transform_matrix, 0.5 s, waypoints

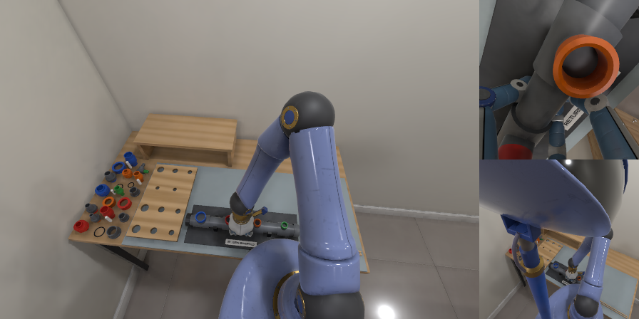R 293 180 29, 0 1 -100, -100 0 0, 18, tips 0 -40 145, 5 -3 144, -4 -2 144. Base. Camera 16 158 842, 61 6 -79, 10 -100 0
matrix: -0.001 -1.000 0.000 0.293 -1.000 0.001 0.008 0.180 -0.008 0.000 -1.000 0.029; gripper: 0.018; thumb: 0.000 -0.040 0.145; index: 0.005 -0.003 0.144; middle: -0.004 -0.002 0.144
base: 0.000 0.000 0.000

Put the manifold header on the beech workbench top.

matrix: -0.006 -1.000 0.005 0.291 -1.000 0.006 0.006 0.180 -0.006 -0.005 -1.000 0.038; gripper: 0.034; thumb: 0.000 -0.012 0.136; index: -0.026 -0.015 0.117; middle: 0.028 -0.016 0.116
